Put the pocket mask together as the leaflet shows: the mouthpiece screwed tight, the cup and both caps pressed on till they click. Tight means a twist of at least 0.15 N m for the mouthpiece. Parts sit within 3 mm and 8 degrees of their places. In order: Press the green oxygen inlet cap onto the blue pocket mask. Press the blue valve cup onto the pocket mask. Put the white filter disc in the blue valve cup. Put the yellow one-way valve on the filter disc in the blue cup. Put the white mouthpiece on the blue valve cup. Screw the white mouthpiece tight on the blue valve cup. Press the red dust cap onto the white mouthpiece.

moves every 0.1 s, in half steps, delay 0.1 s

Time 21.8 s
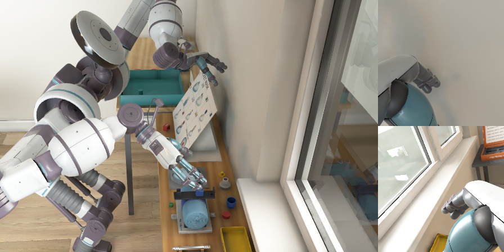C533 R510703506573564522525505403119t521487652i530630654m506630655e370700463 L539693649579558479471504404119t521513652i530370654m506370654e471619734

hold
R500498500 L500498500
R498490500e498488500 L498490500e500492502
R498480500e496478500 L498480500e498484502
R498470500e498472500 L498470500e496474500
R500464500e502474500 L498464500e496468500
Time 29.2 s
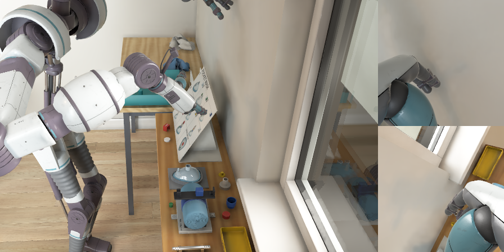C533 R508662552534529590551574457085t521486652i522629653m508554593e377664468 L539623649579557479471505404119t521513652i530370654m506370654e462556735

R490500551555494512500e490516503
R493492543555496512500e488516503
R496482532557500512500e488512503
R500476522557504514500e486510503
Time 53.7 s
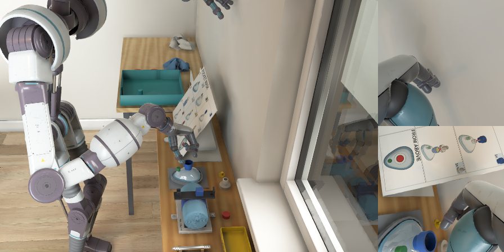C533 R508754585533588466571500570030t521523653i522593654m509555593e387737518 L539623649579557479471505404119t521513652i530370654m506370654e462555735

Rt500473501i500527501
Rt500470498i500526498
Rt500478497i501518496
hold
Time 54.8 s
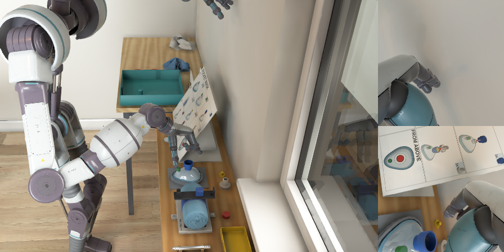C533 R508754585533588466571500570083t521486652i522624655m509555593e387737518 L539623649579557479471505404119t521513652i530370654m506370654e462555735

R446486528503472512500t500513501i500492500
R430498535503466514500t500511500i500494499
R425506542503464516500t500510500i500493499
R427510546503464518500t500510500i500492499
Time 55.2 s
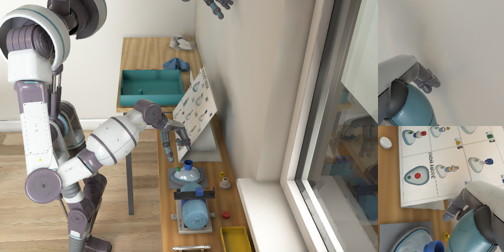C533 R498752591532591473557504582063t521501653i521613655m509555593e386733512 L539623649579557479471505404119t521513652i530370654m506370654e462555735

R438514557503464518500t500509498i500490496
R451520566503464518500t501510491i501490490
R465526575505464518500t502511484i502491485e538514525
R480528578503464518500t503510483i503492485e551518538
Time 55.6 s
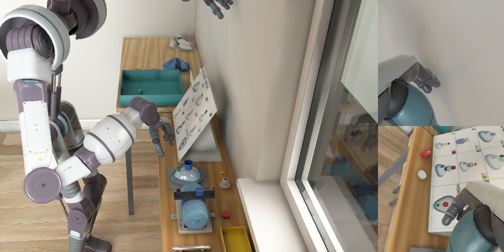C533 R484755603528595483534507594043t522514650i522600650m509555593e388730509 L538623649579557479471505404119t521513652i530370654m506370654e462555735

R492530583503464518500t501505490i501497492e564518547
R504528582503464516500t500505495i501496496e574514553
R510532581503464518500t500501499i500499500e575516559
R512530581503464518500t501505499i501495500m500499498
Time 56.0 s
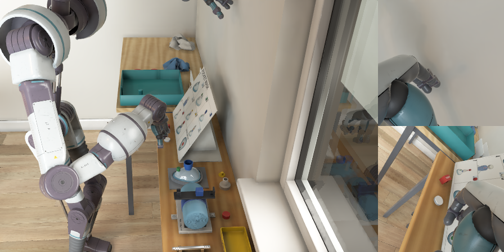C533 R482761620520598491507508599029t524524634i524592636m509555593e400734519 L538623649579557479471505404119t521513652i530370654m506370654e462555735

R516528583505464516500t500500499i500499500m499500500
R514532583503464516500t500499500i501498499
R512532579503466516500t500501500i500500499m500500501
R512530575503468514500
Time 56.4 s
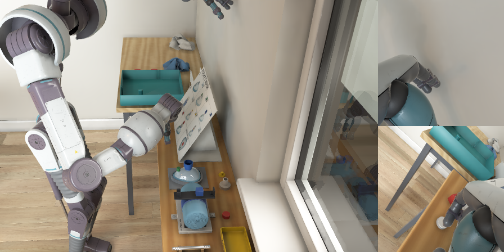C533 R484768637510599497480505598025t524526633i525589635m508555592e417736533 L539623649579557479471505404119t521513652i530370654m506370654e462556735

R511528561503472512500
R507524544503480510500
R504514522502490506500
hold
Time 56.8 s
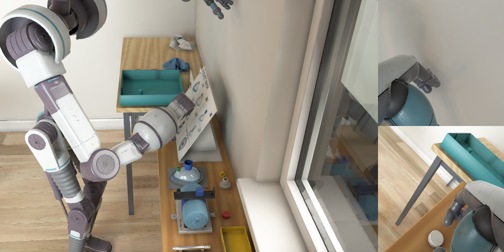C533 R486774651501600500460500592023t524528633i525589635m509554593e428736546 L539623649579557479471505404119t521513652i530370654m506370654e462555735

R500500498500500498500
R500500498
R500500500500500500500
R500500502
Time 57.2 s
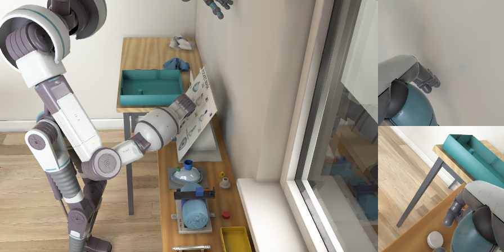C533 R486775651500600500459500591023t524528633i525589635m509554593e429736547 L538623649579557479471505404119t521513652i530370654m506370654e462556735

R498508504
R496516506
R496522504
R496522502
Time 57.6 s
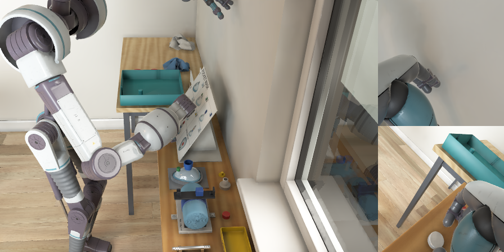C533 R486776652500600500459500591023t524528633i525589635m509554593e428737547 L539623649579557479471505404119t521513652i530370654m506370654e462556735

R498520502
R500516502
R500508500
hold
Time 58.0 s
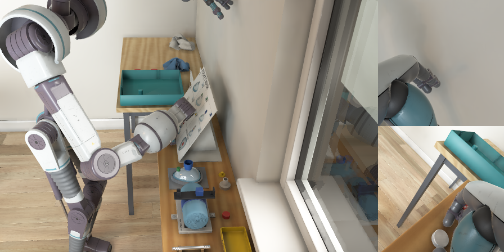C533 R486780653500600500459500591023t524528633i525589635m509554593e427737548 L539623649579557479471505404119t521513652i530370654m506370654e462556735

Rt500501500i500499500
Rt500505500i501495500
Rt500508500i501492501
Rt500510500i501490501
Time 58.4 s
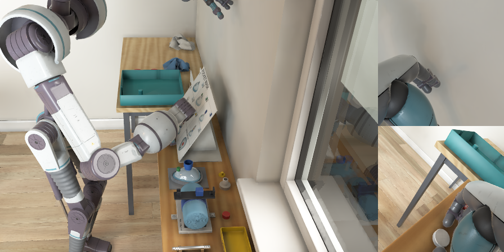C533 R486781652500600500459500591021t524529633i525587635m509554593e427737548 L539623649579557479471505404119t521513652i530370654m506370654e462556735

Rt500498500i500500499
Rt500500499i500499498m500500498
Rt500502498i500497498m500499496
hold
